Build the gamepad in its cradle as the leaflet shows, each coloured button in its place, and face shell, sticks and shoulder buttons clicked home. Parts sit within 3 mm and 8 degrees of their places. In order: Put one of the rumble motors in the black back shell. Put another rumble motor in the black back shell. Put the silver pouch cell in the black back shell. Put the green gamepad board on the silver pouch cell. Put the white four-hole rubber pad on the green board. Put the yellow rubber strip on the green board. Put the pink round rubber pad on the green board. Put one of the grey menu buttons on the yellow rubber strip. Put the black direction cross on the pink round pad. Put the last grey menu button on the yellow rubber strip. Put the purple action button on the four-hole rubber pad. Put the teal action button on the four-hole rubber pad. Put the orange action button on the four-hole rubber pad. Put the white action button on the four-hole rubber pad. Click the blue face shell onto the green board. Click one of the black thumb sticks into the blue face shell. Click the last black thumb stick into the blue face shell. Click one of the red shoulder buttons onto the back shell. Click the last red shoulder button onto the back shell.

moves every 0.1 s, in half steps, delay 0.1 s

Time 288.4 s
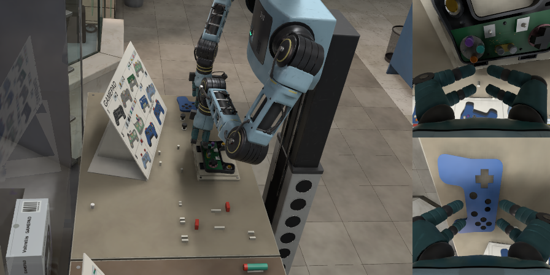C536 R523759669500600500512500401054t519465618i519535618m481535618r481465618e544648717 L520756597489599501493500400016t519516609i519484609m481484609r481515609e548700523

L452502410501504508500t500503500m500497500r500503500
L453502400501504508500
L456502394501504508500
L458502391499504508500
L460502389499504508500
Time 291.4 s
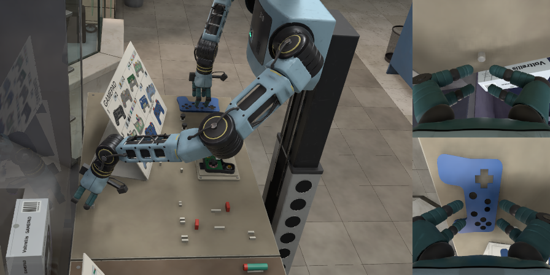C536 R523759669500600500512500401054t519465618i519535618m481535618r481465618e544648717 L439761523464593509476500403022t519519609i519481609m481481609r481519609e527678501

hold
hold
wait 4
L504504498
L506510499
L508516499
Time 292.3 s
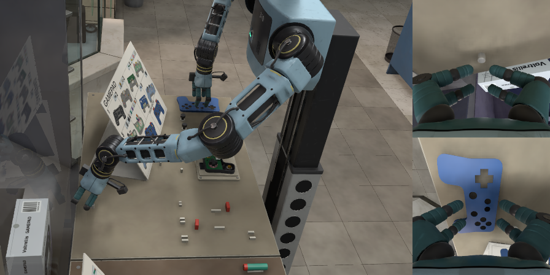C536 R523759669500600500512500401054t519465618i519535618m481535618r481465618e544648717 L439762523464593509476500403022t519519609i519481609m481481609r481519609e527678502

L506518499
L506516499
L504514498
L504510498
L502508498
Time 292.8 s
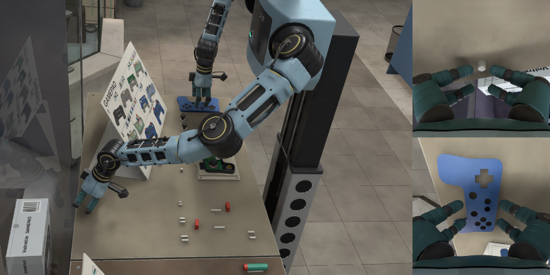C536 R523759669500600500512500401054t519465618i519535618m481535618r481465618e544648717 L440765523464593509476500403022t519519609i519481609m481481609r481519609e527679503

hold
hold
hold
Lt500495500i500505500m500505500r500495500
hold
Lt500495500i500505500m500505500
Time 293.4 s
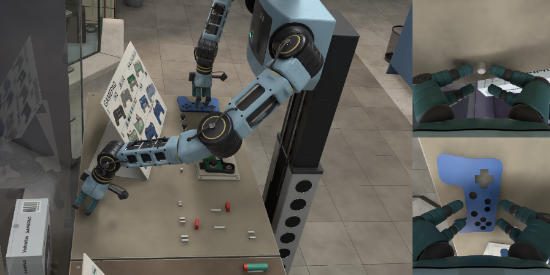C536 R523759669500600500512500401054t519465618i519535618m481535618r481465618e544648717 L440766523464593509476500403018t519517609i519483609m481483609r481517609e527680504

Lt500495500i500505500m500505500r500495500
Lt500497500i500503500m500503500r500497500
Lt500498499i500503498m500502499r500498499
Lt500498498i500504497m500503498r500497498
hold
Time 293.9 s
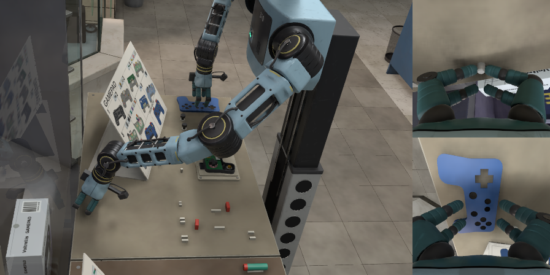C536 R523759669500600500512500401054t519465618i519535618m481535618r481465618e544648717 L440766523464593509476500403009t519512609i519487609m481488609r481512608e527680504

Lt500497498i500505497m500503498r500497498
Lr500498499
Li500504498
Lm500501500
hold
hold
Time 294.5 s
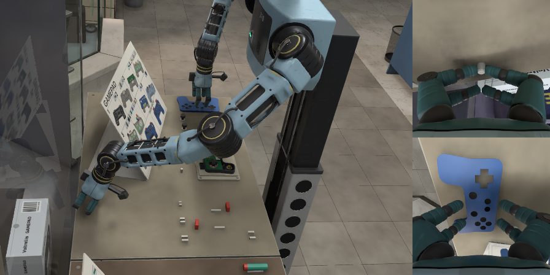C536 R523759669500600500512500401054t519465618i519535618m481535618r481465618e544648717 L440766523464593509476500403008t519512609i519488609m481492607r481509606e527680504

L504496500
L504492500
L504486500
L508476501500502502500
L520462504500506502500
L541452513500512500500
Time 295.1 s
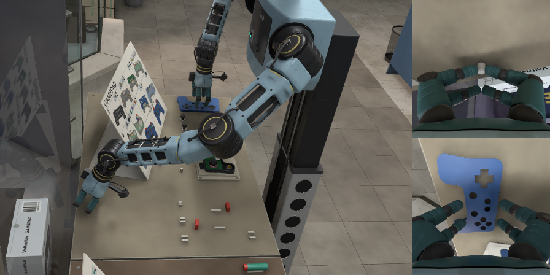C536 R523759669500600500512500401054t519465618i519535618m481535618r481465618e544648717 L440763523463593509476499403008t519512609i519488609m481492607r481509606e528679501

L570448520500518500500
L595456531500526500500
L616468539500532500500
L627482549502536498500
L632494557502538498500
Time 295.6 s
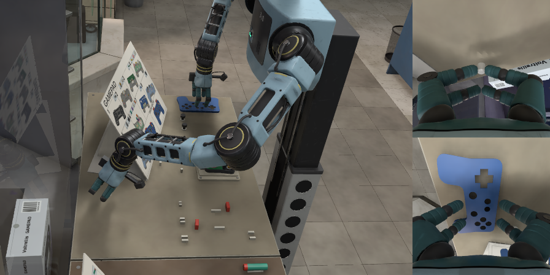C536 R523759669500600500512500401054t519465618i519535618m481535618r481465618e544648717 L454755528464592512464498407008t519512609i519488609m481492607r481509606e538677489

L632500563502540498500
L629502569500540498500
L624502575500540498500
L618502578500538498500
L614502581502538498500e519502496
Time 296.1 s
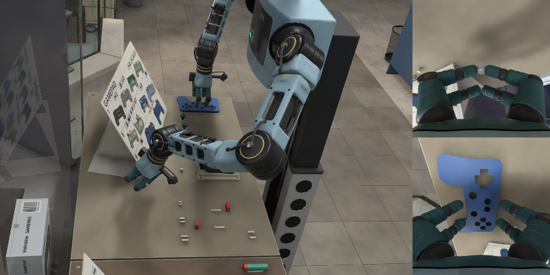C536 R523759669500600500512500401054t519465618i519535618m481535618r481465618e544648717 L482754542470593522438498422008t519512609i519488609m481492607r481509606e550675480

L611502587502540498500
L604500592502540498500
L600500596500540498500
L593500599500538498500
L589498603500538500500
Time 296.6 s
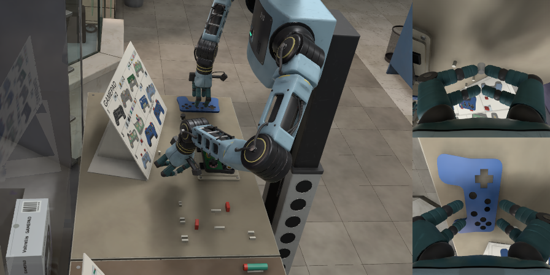C536 R523759669500600500512500401054t519465618i519535618m481535618r481465618e544648717 L502755559477593529420499439008t519512609i519488609m481492607r481509606e552677481

L586498610502538500500
L582498614500538500500
L577498617500538498500
L571498621500538498500
L565500622500538500500
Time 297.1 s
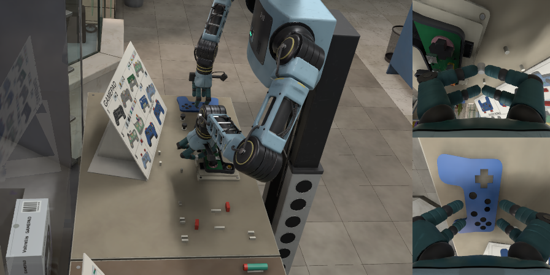C536 R523759669500600500512500401054t519465618i519535618m481535618r481465618e544648717 L521755584487593534406499465008t519512609i519488609m481492607r481509606e548688495

L557500621500536500500
L546498606502530500500
L537496585502524500500
L526498555502516500500
L515500530
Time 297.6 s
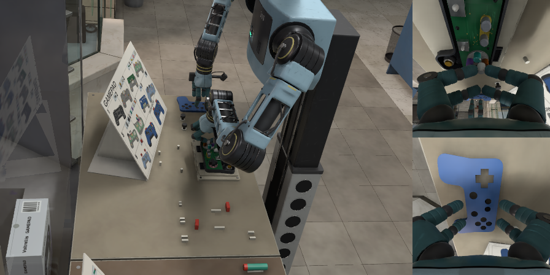C536 R523759669500600500512500401054t519465618i519535618m481535618r481465618e544648717 L530755606494593536401499487008t519512609i519488609m481492607r481509606e542695512

L507504511
L504510502
L502514498
L502514498
hold
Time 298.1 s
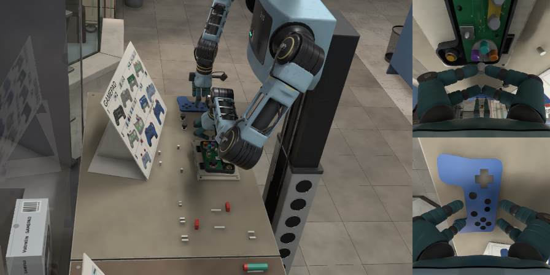C536 R523759669500600500512500401054t519465618i519535618m481535618r481465618e544648717 L532757609495593537401499489008t519512609i519488609m481492607r481509606e542695513

L502504498500500500500
hold
hold
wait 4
L500500498
L496500498
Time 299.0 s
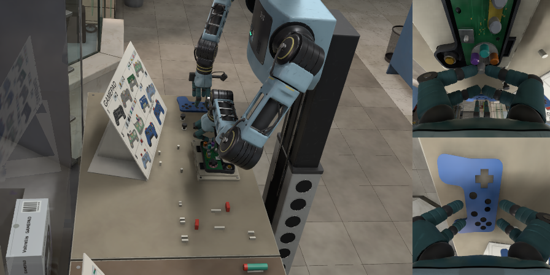C536 R523759669500600500512500401054t519465618i519535618m481535618r481465618e544648717 L532758609495593537401499489008t519512609i519488609m481492607r481509606e542695513

L496500500
L496502502
L498504502
L500504502
L502504500
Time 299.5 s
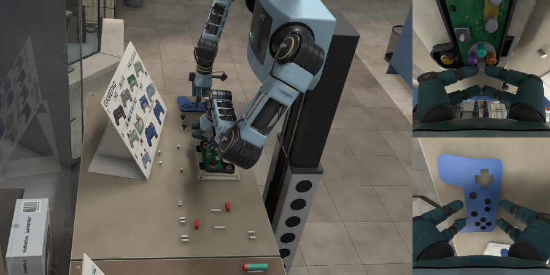C536 R523759669500600500512500401054t519465618i519535618m481535618r481465618e544648717 L530758609495593537401499489008t519512609i519488609m481492607r481509606e542695514

hold
hold
hold
hold
hold
hold
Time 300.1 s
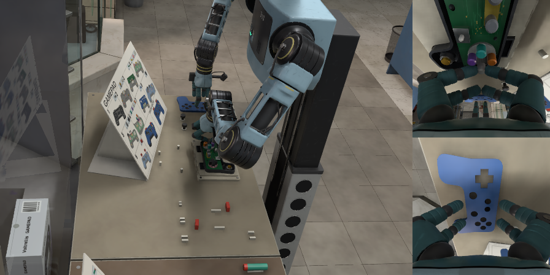C536 R523759669500600500512500401054t519465618i519535618m481535618r481465618e544648717 L531759609495593537401499489008t519512609i519488609m481492607r481509606e542695514

hold
hold
L502502498
L502504498
L502506498
L502506498t500498499i500503498
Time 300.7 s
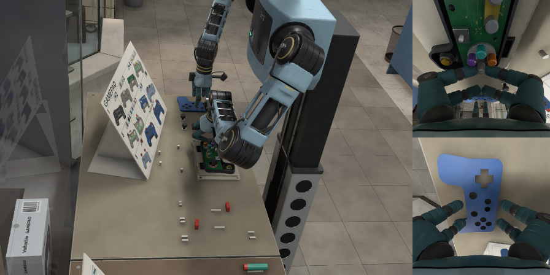C536 R523759669500600500512500401054t519465618i519535618m481535618r481465618e544648717 L531759609495593537401499489008t519512609i519488609m481492607r481509606e542695514

Lt500499500i500501500
Lt500501500i500499500m500499500r500501500
Lt500503500i500497500m500497500r500503500
L502502498t500504500i500496500m500496500r500504500
hold
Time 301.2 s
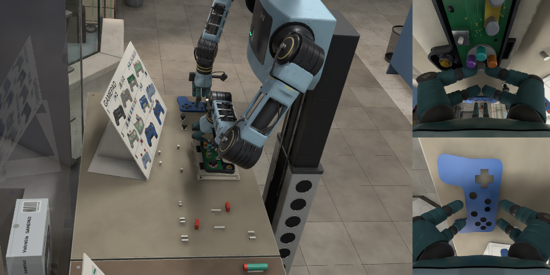C536 R523759669500600500512500401054t519465618i519535618m481535618r481465618e544648717 L531760609495593537401499489011t519514609i519486609m481490607r481510607e542696514

Lt500502500
hold
L502500498i500498501
L502494498t500501501i500498501
L502488498
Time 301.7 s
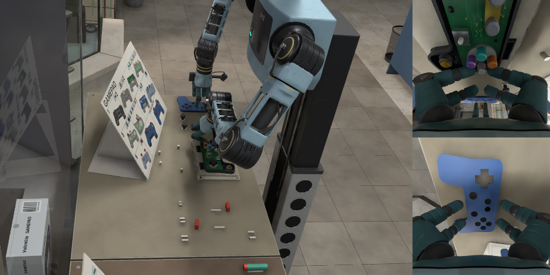C536 R523759669500600500512500401054t519465618i519535618m481535618r481465618e544648717 L531760609495593537401499489015t519515608i519485608m481488607r481513607e542696514

L502480498m500498500r500501500
L500474498i500501500m500497501r500502501
L499474492i500501500m500497502r500503502
L496480483
L491486459
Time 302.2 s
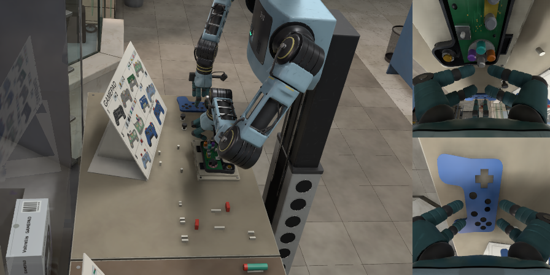C536 R523759669500600500512500401054t519465618i519535618m481535618r481465618e544648717 L530756609495593537401499489016t519516609i519484609m481486607r481514607e542695513

L483492434498500500500m500499501r500501501
L475494403
L467494382498500500500
L463494367
L462494361498500500500
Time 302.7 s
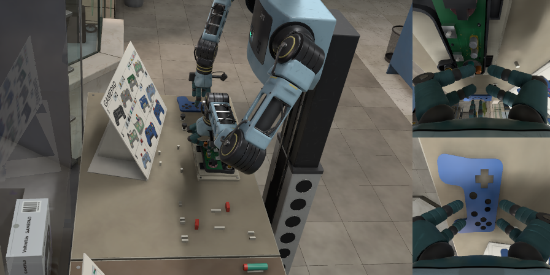C536 R523759669500600500512500401054t519465618i519535618m481535618r481465618e544648717 L526754595495593536401499489016t519516609i519484609m481484609r481516609e542689501

L462494361
L461492365496500500500
L465492379
L471492398
L482496428
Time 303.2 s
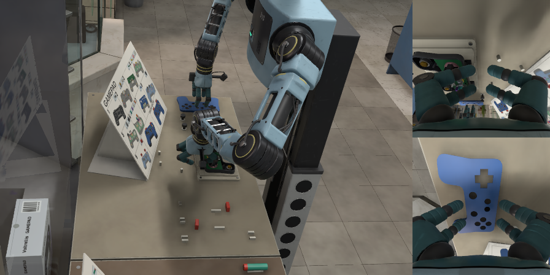C536 R523759669500600500512500401054t519465618i519535618m481535618r481465618e544648717 L518753565496594535401499489016t519516609i519484609m481484609r481516609e549673479

L489498452
L497502475
L499504488
L500506496
hold
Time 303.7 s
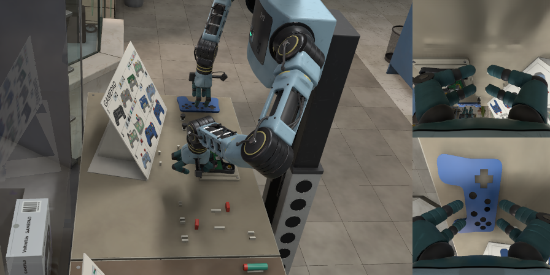C536 R523759669500600500512500401054t519465618i519535618m481535618r481465618e544648717 L516753557496594534401499489016t519516609i519484609m481484609r481516609e551669477

L502504500
hold
hold
hold
R502506498
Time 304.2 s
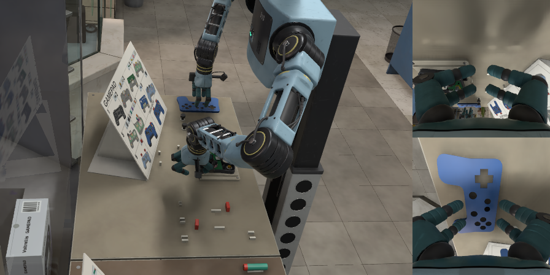C536 R523759669500600500512500401054t519465618i519535618m481535618r481465618e544648717 L515753557496594534401499489016t519516609i519484609m481484609r481516609e551670477

R504514498500502500500
R504522498
R504526498
R504524500
R504522500
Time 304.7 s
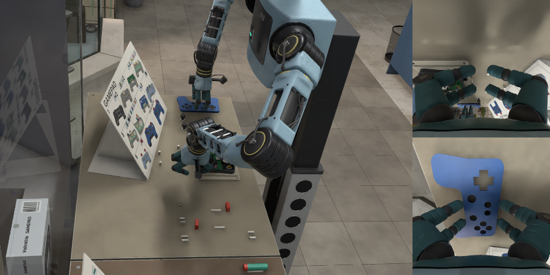C536 R524763669500600500511500401054t519465618i519535618m481535618r481465618e543650716 L515753557496594534401499489016t519516609i519484609m481484609r481516609e551670477

R502516500
R502510498
hold
Rm500501500
Rt500507495i500493495m500493495r500507495
hold
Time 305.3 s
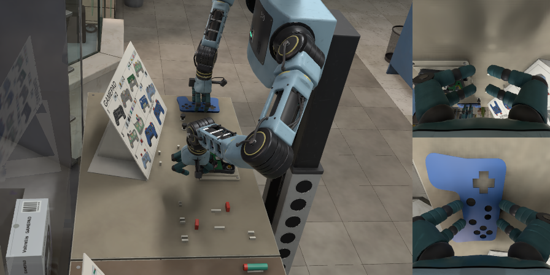C536 R524765669500600500512500401052t519466617i519534617m481534617r481466617e542652715 L516753557496594534401499489016t519516609i519484609m481484609r481516609e551670477

Rt500506495i500494495m500494495
Rt500501500i500499500m500499500r500501500
Rt500505499i500493498m500493498r500507498
Rt500509496i500487495m500487495r500513495
Rt500512495i500483493m500483493r500517493
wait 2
R502500500
R502498500
R502492500
R502482498502502500500
R503466492502504500500
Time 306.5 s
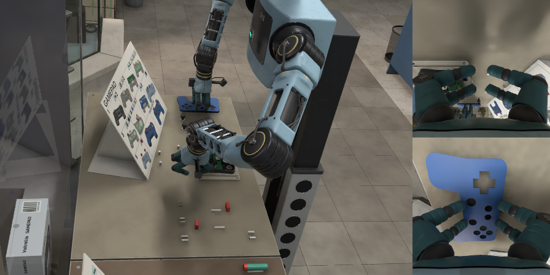C536 R524765669500600500512500401047t519469615i519532615m481532615r481468615e542652715 L515753557496594534401499489016t519516609i519484609m481484609r481516609e551670477

R504452482500510500500
R506446466500520500500
R508448449500528500500
R512460433500538500500
R513474421500544500500e471534487
